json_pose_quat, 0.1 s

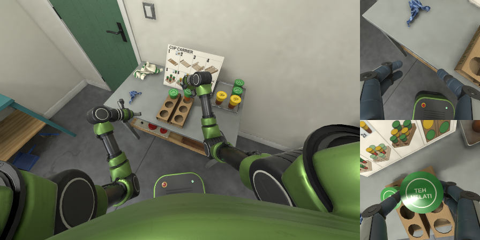R 670 -122 918, 27 -3 -96, -70 -69 -17, 57, tips 0 -35 145, 12 40 147, -12 38 147. L 527 252 900, 50 3 -87, 5 -100 0, 69, tips 0 44 144, 12 -43 145, -12 -42 145. Base. Head -6 60. Camera 100 -6 1536, 50 -5 -87, -10 -99 0
{"right": {"position": [0.670, -0.122, 0.918], "rotation": [0.039, -0.910, 0.391, -0.131], "gripper": 0.057, "thumb": [0.000, -0.035, 0.145], "index": [0.012, 0.040, 0.147], "middle": [-0.012, 0.038, 0.147]}, "left": {"position": [0.527, 0.252, 0.900], "rotation": [0.008, -0.966, -0.023, -0.259], "gripper": 0.069, "thumb": [0.000, 0.044, 0.144], "index": [0.012, -0.043, 0.145], "middle": [-0.012, -0.042, 0.145]}, "base": [0.000, 0.000, 0.000], "head": [-0.104, 1.046]}

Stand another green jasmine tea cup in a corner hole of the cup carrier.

{"right": {"position": [0.671, -0.121, 0.906], "rotation": [0.014, -0.914, 0.389, -0.118], "gripper": 0.042, "thumb": [0.000, -0.021, 0.142], "index": [0.012, 0.023, 0.144], "middle": [-0.012, 0.025, 0.144]}, "left": {"gripper": 0.070, "index": [0.012, -0.042, 0.145], "middle": [-0.012, -0.043, 0.145]}, "head": [-0.106, 1.044]}
